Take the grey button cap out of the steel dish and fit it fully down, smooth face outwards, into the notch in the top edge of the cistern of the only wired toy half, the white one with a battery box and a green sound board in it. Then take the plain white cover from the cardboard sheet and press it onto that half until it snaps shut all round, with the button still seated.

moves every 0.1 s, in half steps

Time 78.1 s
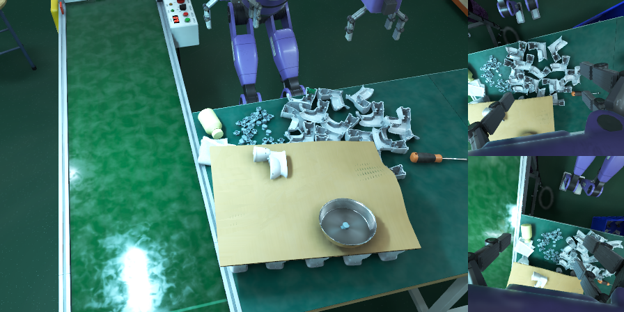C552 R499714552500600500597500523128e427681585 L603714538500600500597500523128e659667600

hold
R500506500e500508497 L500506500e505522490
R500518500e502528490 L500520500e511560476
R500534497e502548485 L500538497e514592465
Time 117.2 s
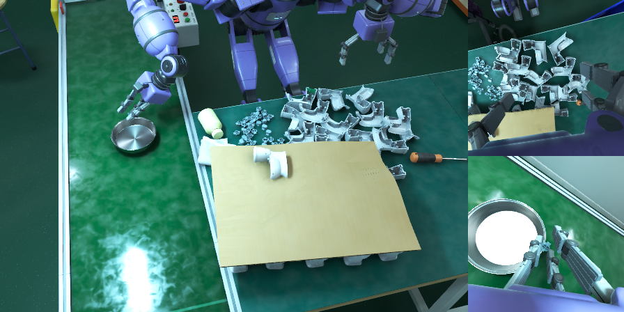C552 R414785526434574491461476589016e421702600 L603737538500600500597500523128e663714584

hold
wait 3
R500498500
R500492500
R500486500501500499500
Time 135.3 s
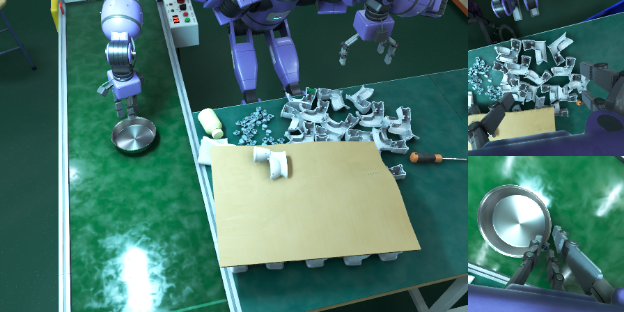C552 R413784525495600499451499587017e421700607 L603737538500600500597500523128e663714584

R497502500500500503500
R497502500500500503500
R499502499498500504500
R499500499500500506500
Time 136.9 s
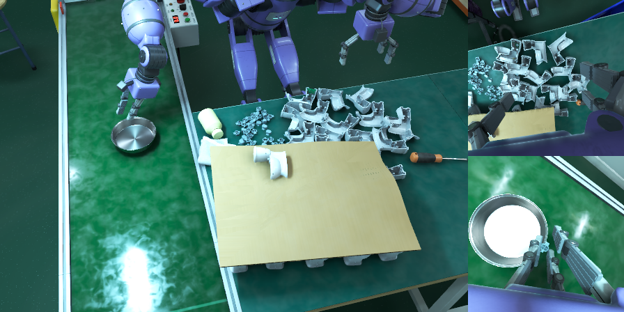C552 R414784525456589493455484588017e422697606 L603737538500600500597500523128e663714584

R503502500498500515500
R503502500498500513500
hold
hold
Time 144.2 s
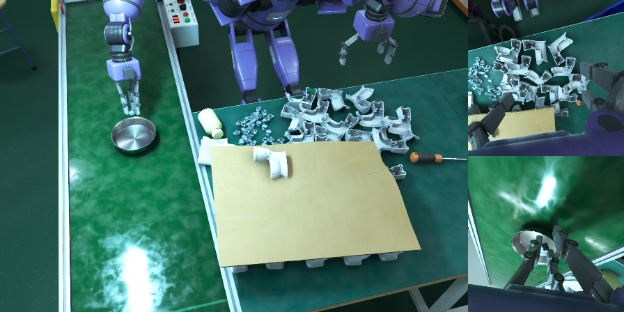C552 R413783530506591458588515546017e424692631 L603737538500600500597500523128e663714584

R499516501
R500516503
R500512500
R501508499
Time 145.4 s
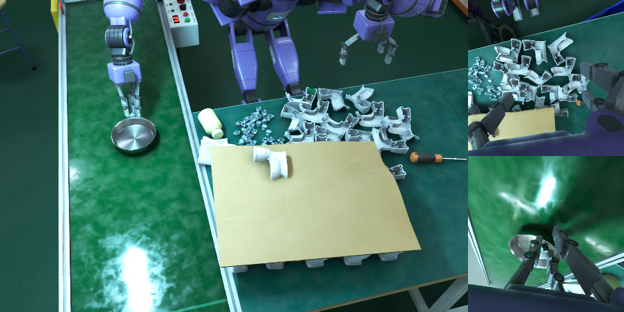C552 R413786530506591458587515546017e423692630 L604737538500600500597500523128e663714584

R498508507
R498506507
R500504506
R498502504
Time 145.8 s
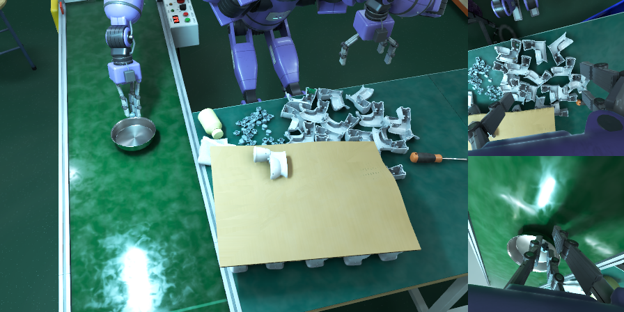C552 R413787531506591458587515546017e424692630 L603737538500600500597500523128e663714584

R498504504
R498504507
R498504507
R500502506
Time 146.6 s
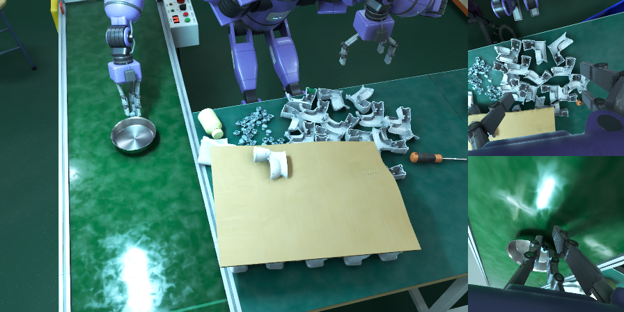C552 R413788533506591459587515546016e424692631 L603737538500600500597500523128e663714584

R500504503
R500502503
hold
hold
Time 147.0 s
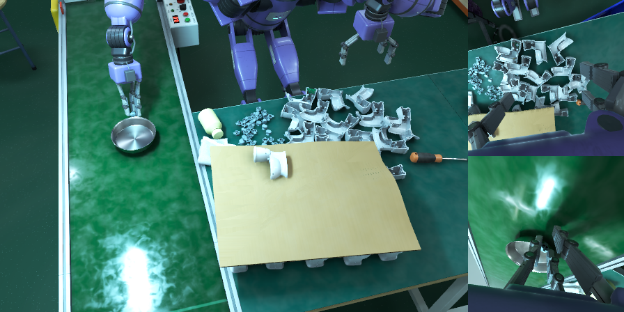C552 R413788533506591459587515546016e424692632 L603737538500600500597500523128e663714584

hold
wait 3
R500494500499502501500e500504508
R499488499e501502510
R499488496e501500504
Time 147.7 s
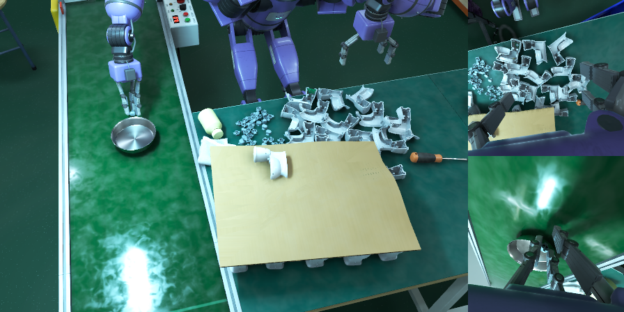C552 R413787533505591458588516545016e424692633 L603737538500600500597500523128e663714584

R502490490e500498497
R503492486e499500493
R502494485e499500490
R501502489e498502491
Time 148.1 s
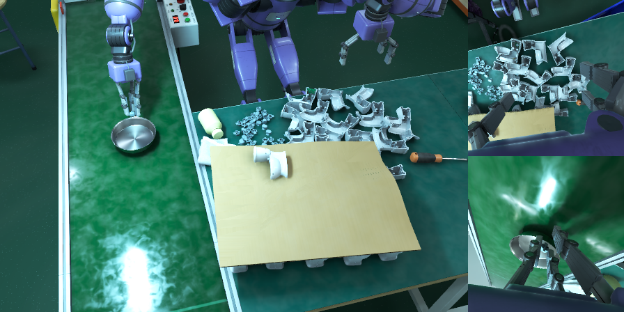C552 R413785530505591458588516545016e424692631 L603737538500600500597500523128e663714584

R500506492e498502491
R500508497e499500496
R500506500e499500499
R500508503
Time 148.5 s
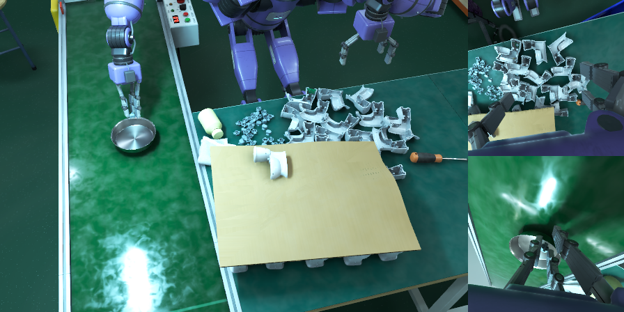C552 R413786530505591458588516545017e423693630 L604737538500600500597500523128e663714584

R498508504500500500500
R498508507
R498506507
R500506506
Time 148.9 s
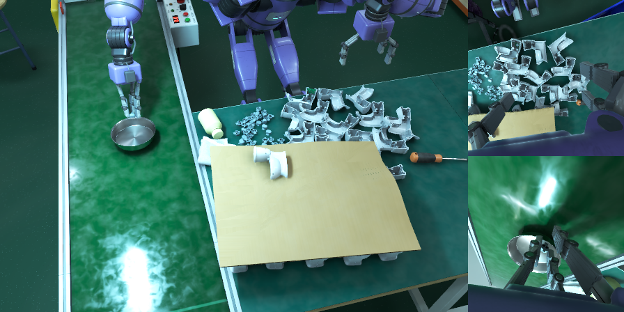C552 R413787531505590458588516545016e423693631 L604737538500600500597500523128e663714584

R500504506
R498504507
R498504507
R500504506
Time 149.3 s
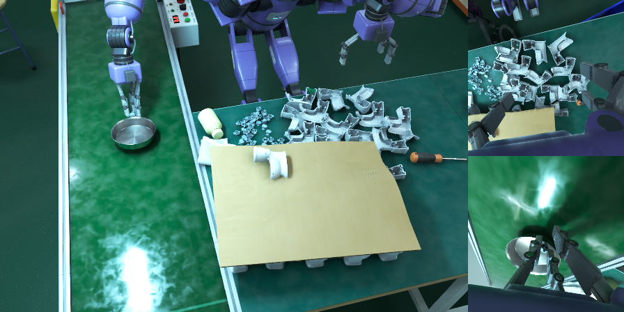C552 R413788532505590458588516545016e424692632 L604737538500600500597500523128e663714584

R500504506
R498504507
R498504504
R500502503
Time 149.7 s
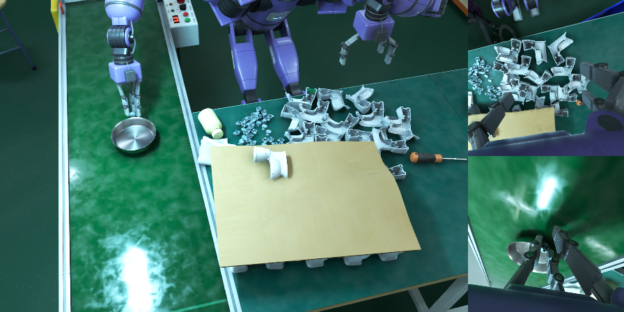C552 R413788533505591458588516545016e424692632 L603737538500600500597500523128e663714584

R500502503
hold
hold
R500500500
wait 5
R499496501
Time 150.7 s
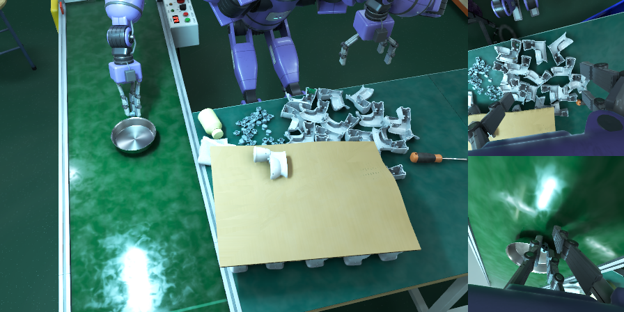C552 R413789534505591458588516545016e424692632 L603737538500600500597500523128e663714584

R500490503499498499500
R506486503497492497500e517470489
R510484499494488497500e531446472
R513486494492480497500e516472485
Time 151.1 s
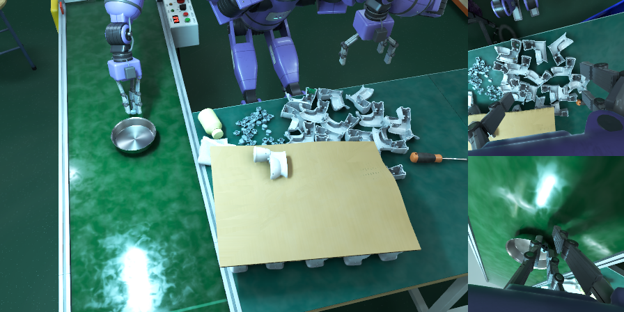C552 R414786534509590456585516549016e427686630 L603737538500600500597500523128e663714584

R519490488487474495500
R520494487486470494500
R523494487486468494500
R525494486488468492500
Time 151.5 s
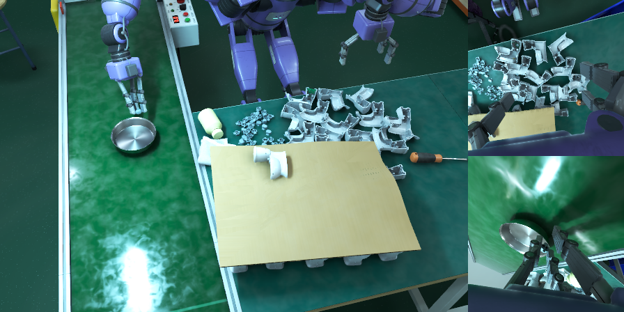C552 R418784531522584451574518565016e424693634 L603737538500600500597500523128e663714584

R526494487488468492500
R523494487486468494500
R523494487486468494500
R520498487486472491500e480550499
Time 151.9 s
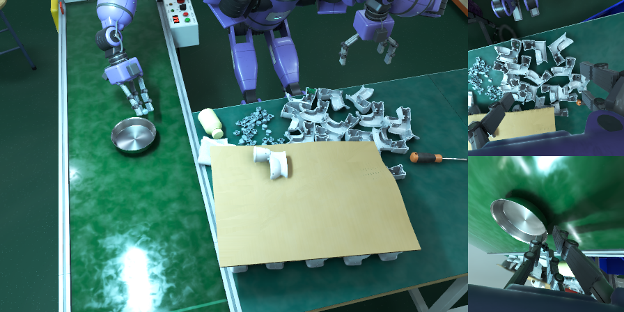C552 R424783528539578450557522579016e419702634 L603737538500600500597500523128e663714584

R516502488486478491500
R510510491486486491500
R506516492488494490500
R500518492490498492500
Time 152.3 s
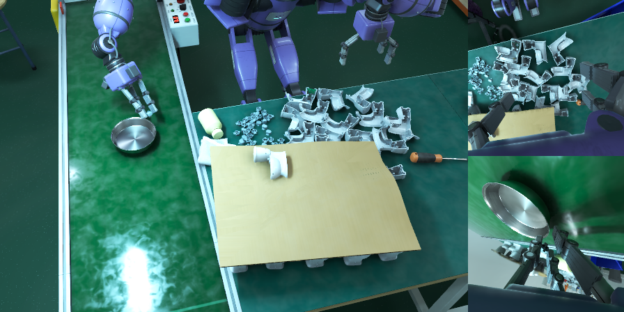C552 R426784526550569448549527583016e416711634 L603737538500600500597500523128e663714584

R499516493496500496500
R497512494499500499500
R499506496
hold
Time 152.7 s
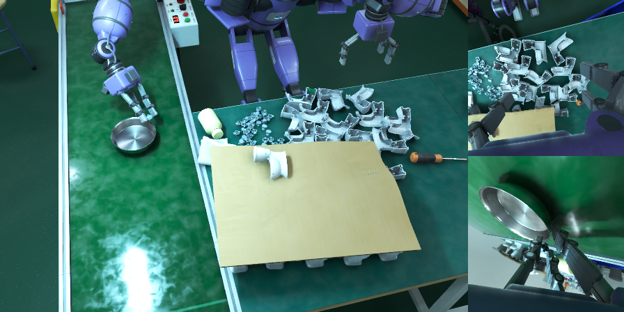C552 R426787525552567447549528583016e415714633 L603737538500600500597500523128e663714584

hold
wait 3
R500502500
R499504499500502500500
R499506499
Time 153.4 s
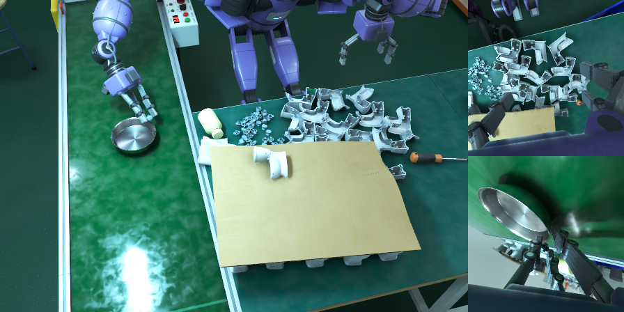C552 R426787525552567447550528582016e415714633 L603737538500600500597500523128e663714584

hold
R500504500
R497504503
hold
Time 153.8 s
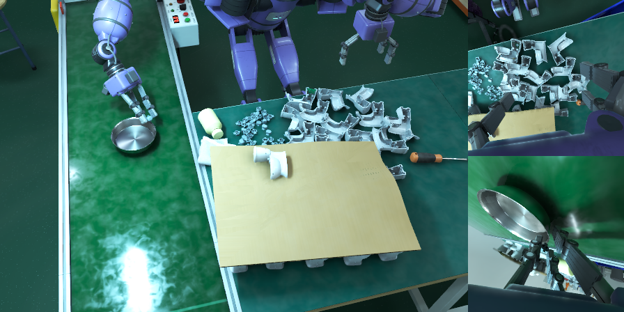C552 R426788525551567446550528582017e415714633 L604737538500600500597500523128e663714584

R497504503
R496504504500500500500
R496504504
R497504503
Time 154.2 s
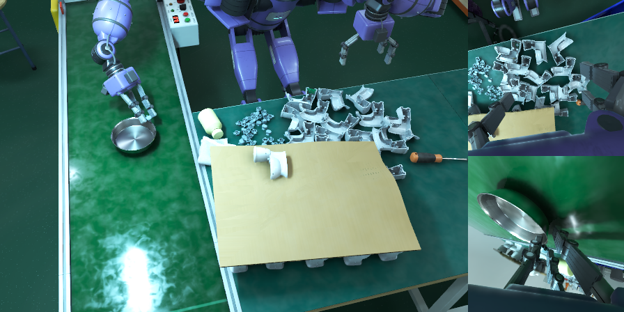C552 R425789526552567446550528582016e415714633 L603737538500600500597500523128e663714584

R497504503
R497504503504500504500
R497502503510500508500
R499500501512500510500
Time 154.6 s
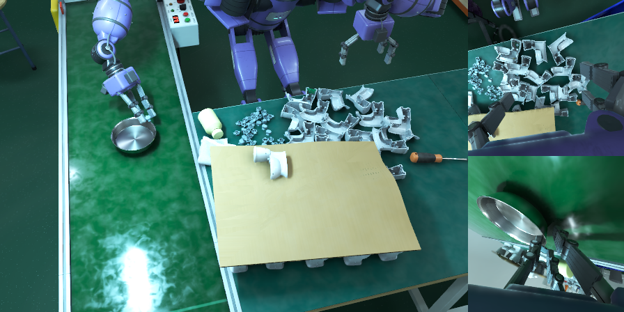C552 R424789526550570448549526583017e416712632 L603737538500600500597500523128e663714584

R500500500512500510500
R500500500507500507500
R499500499503500503500
R497500500
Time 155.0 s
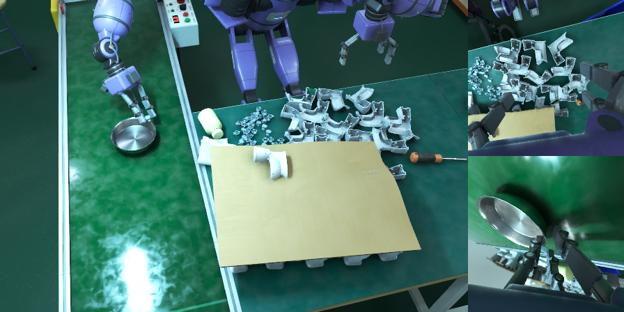C552 R424789526546575453548524584016e416709630 L604737538500600500597500523128e663714584

hold
R500500500
hold
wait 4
R500498500505500506500
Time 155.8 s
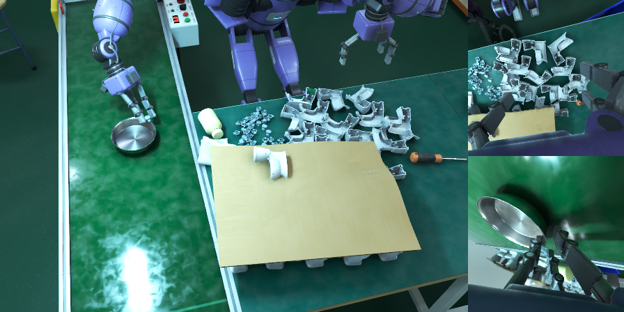C552 R424789526546575453548524584016e416709630 L603737538500600500597500523128e663714584

R500498500511500512500
R501498499515500513500e507476480
R501498499516500515500
R501498499516500515500
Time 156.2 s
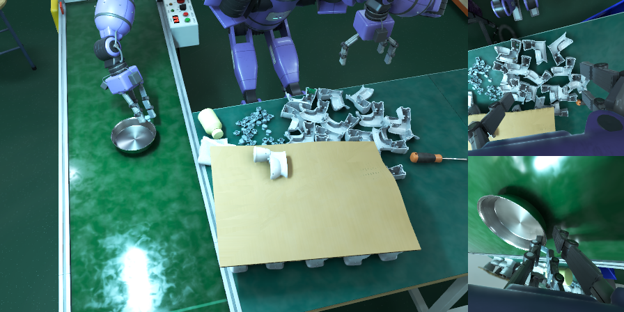C552 R424789526538584461546520587017e418703626 L603737538500600500597500523128e663714584

R501498499518500516500
R501498499518500516500
R501498499516500515500
R500498500512500513500
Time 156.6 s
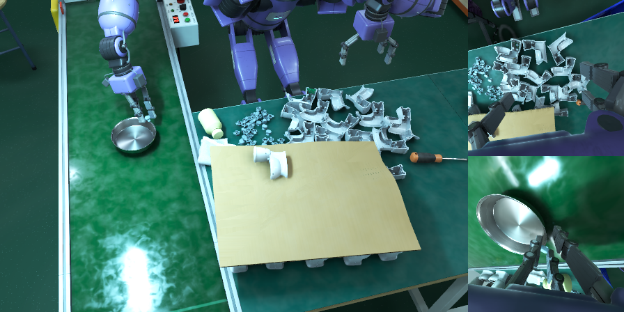C552 R424788526527592472544514589016e420698620 L604737538500600500597500523128e663714584

R501498499509500510500
R501500499505500506500
R500500500
hold
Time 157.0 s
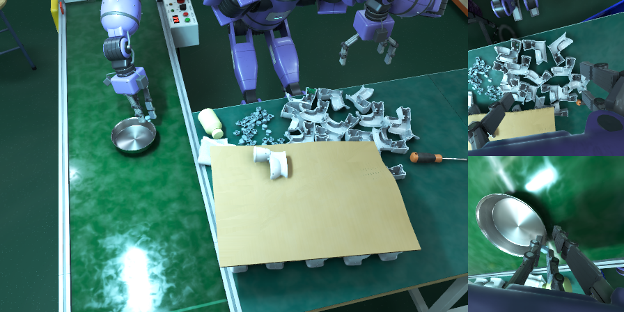C552 R424788526522595476543512589016e421696618 L603737538500600500597500523128e663714584

hold
hold
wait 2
R500496500
R500494500
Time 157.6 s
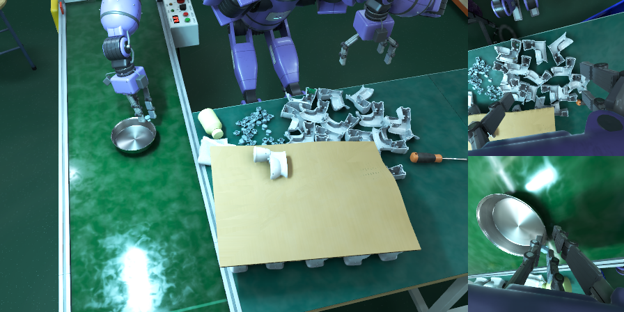C552 R424787526522594476543512589016e421696618 L603737538500600500597500523128e663714584

R500490500504504502500
R501486499507510505500
R503484497512516508500e506492489
R503484497518520511500e505492479
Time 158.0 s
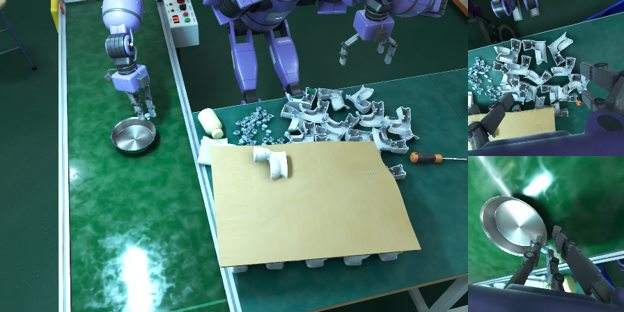C552 R425784526516597481551508586016e422695617 L604737538500600500597500523128e663714584

R498486489519524512500
R490490480521526514500
R487496471521526514500
R482500462519524512500
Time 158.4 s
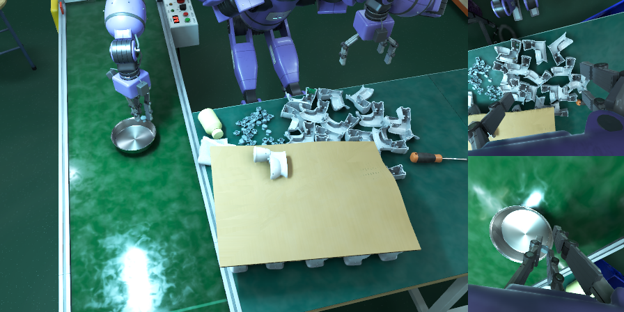C552 R422782521504600494566501575016e423695607 L603737538500600500597500523128e663714584

R476506459514518509500
R475512458508510506500
R475516461503506503500
R479520465501502501500
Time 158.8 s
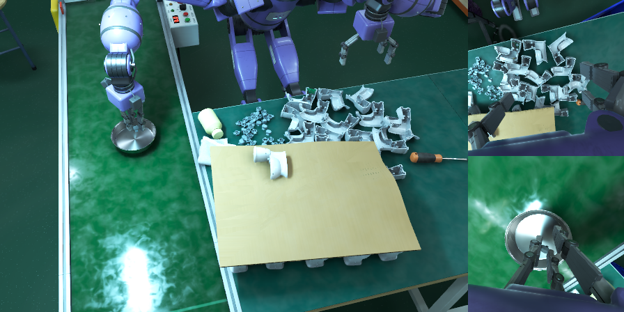C552 R417785512501600500571499570016e422703595 L603737538500600500597500523128e663714584

R485524478
R492526488
R497524497
R500522500
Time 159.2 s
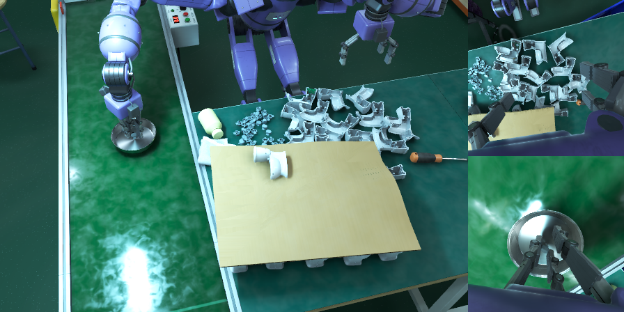C552 R416791510500600501571499570016e422707591 L603737538500600500597500523128e663714584

R500516500
R500510500500500500508
R500506500
R500502500
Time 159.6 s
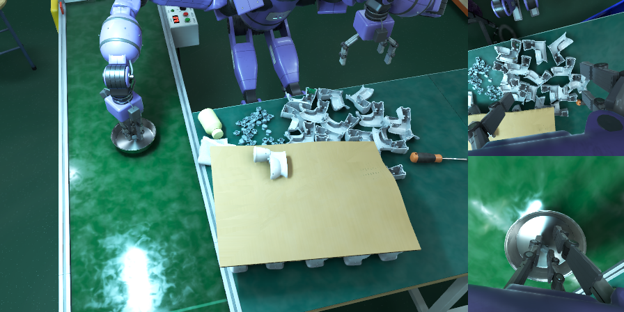C552 R416793510500600501571499570023e422708590 L603737538500600500597500523128e663714584

hold
R500498500
R500494500
R500486500
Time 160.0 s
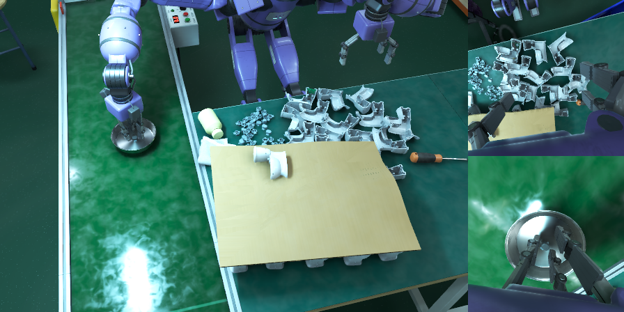C552 R416792510500600501571499570025e422708590 L603737538500600500597500523128e663714584

R500476500
R500472500
R500476500
R500484500
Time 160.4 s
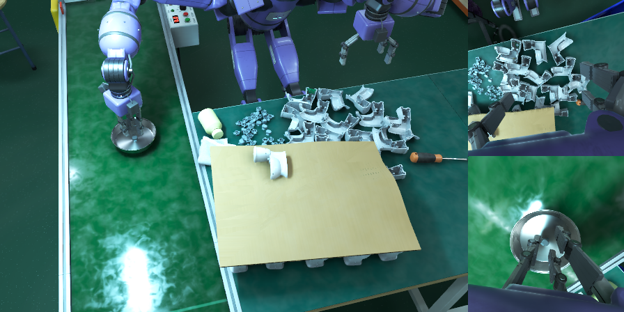C552 R415787510500600501571499570025e422706592 L603737538500600500597500523128e663714584

R500492500
hold
hold
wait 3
R500498497500486500500
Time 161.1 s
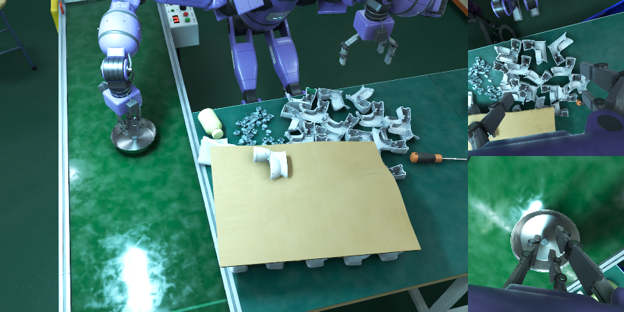C552 R415786510500600501570499571025e422706592 L603737538500600500597500523128e663714584

R499496496499468501500
R497494494499446501500
R497490494500426500500
R496490493500414500500
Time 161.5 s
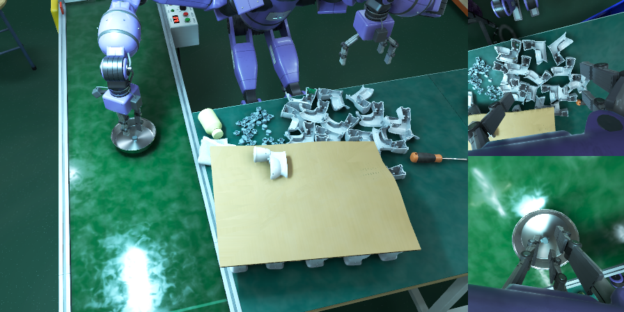C552 R415784509500600500532500595025e422706591 L603737538500600500597500523128e663714584

R498492491500408500500e497512497
R500494492500408500500
R502496490500408500500
R502498490499408501500
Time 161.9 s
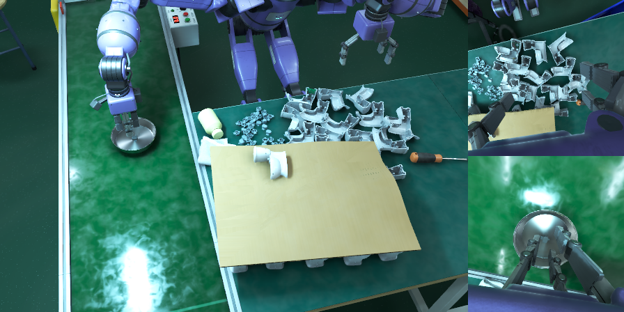C552 R415783507500600500463500593025e422708590 L603737538500600500597500523128e663714584

R505500490500408500500
R506500492500408500500
R507502493500408500500
R509502495499408501500
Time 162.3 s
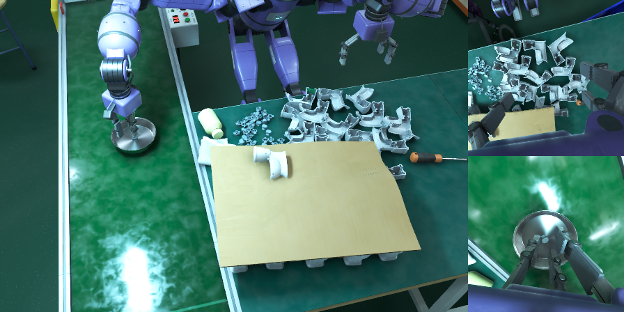C552 R416783505500600500412500548025e422709589 L603737538500600500597500523128e663714584

R509502498500408503500
R508500500501408501500
R510502499500408500500
R510502499500410500500
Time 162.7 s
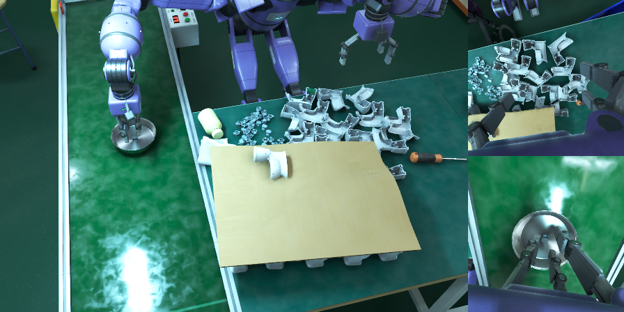C552 R418783505500600499402500480025e422709588 L603737538500600500597500523128e663714584

R508502503500418500500
R507502502500438500500
R504502502500458500500
R503500500500478500500
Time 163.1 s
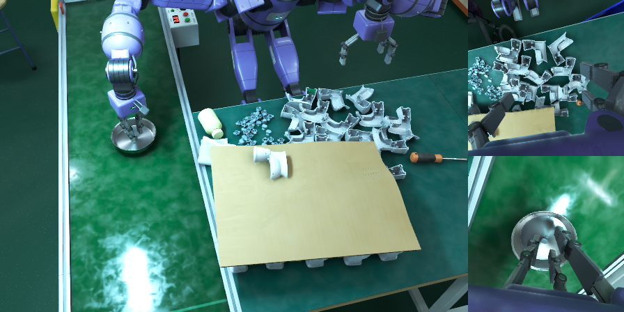C552 R420784505500600499419500442025e422709589 L603737538500600500597500523128e663714584

R500500500
hold
hold
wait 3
R500506500500502500500
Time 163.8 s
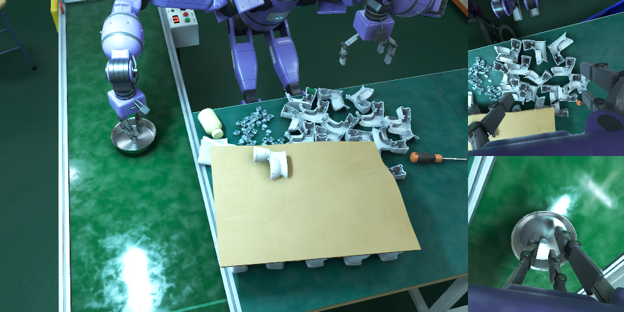C552 R420784505500600499419500441025e422709589 L603737538500600500597500523128e663714584

R500512500
R501522501501504501500
R500528503501506501500
R500528503
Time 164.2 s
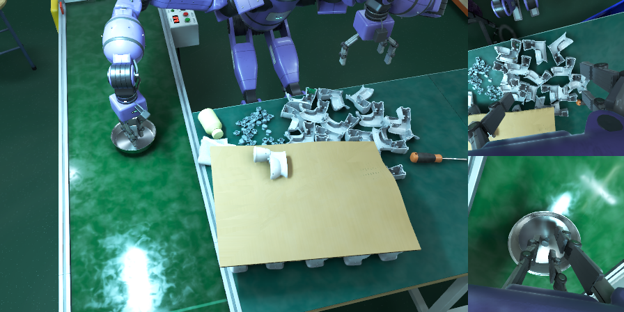C552 R420789505499600500417499444025e422710588 L603737538500600500597500523128e663714584

R500522500501502499500
R500516500
R500510500
R500506500
